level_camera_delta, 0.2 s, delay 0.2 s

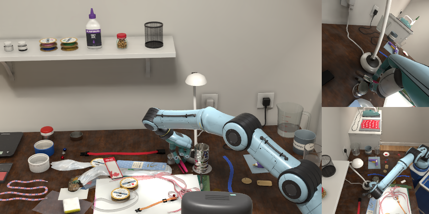R 74 1099 1689, 0 100 0, 97 0 26, 1, tips 18 43 147, 19 69 149, 8 54 76, -12 50 68, -26 49 62. Camera 1130, -1 44 90, 100 1 0

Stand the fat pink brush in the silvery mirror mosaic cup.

R494440497503497504499t501509498i501490497m500500499r500501499l500500499
